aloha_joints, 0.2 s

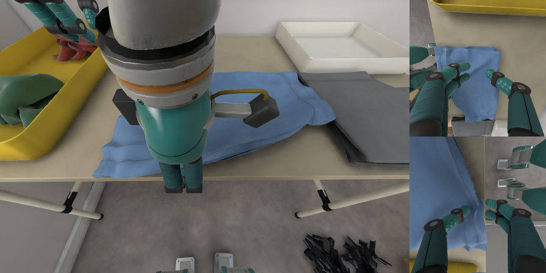R joints 78 24 -83 117 64 -88 -71, 284 23 44, 9 0 -100, -100 -1 -9, 27, tips 0 -23 145, 12 22 146, -12 21 146. L joints 122 57 -120 109 -68 56 61, 432 171 173, 0 0 -100, 100 1 0, 26, tips 0 22 145, 12 -21 146, -12 -21 147. Torso joints 482. Base. Head 0 54. Camera 181 0 248, 58 0 -81, 0 -100 0
[2.124, 0.997, -2.102, 1.899, -1.189, 0.975, 1.063, 0.21, 0.000, 0.022, 0.145, 0.012, -0.021, 0.146, -0.012, -0.021, 0.147, 1.358, 0.417, -1.449, 2.036, 1.109, -1.542, -1.243, 0.22, 0.000, -0.023, 0.145, 0.012, 0.022, 0.146, -0.012, 0.021, 0.146, 0.482, 0.000, 0.000, 0.000, -0.001, 0.948]

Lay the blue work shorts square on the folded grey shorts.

[2.124, 0.997, -2.102, 1.899, -1.189, 0.975, 1.062, 0.21, 0.000, 0.023, 0.146, 0.012, -0.022, 0.146, -0.012, -0.021, 0.147, 1.381, 0.438, -1.404, 2.058, 1.184, -1.562, -1.252, 0.21, 0.000, -0.023, 0.145, 0.012, 0.022, 0.146, -0.012, 0.021, 0.146, 0.482, 0.000, 0.000, 0.000, -0.001, 0.948]
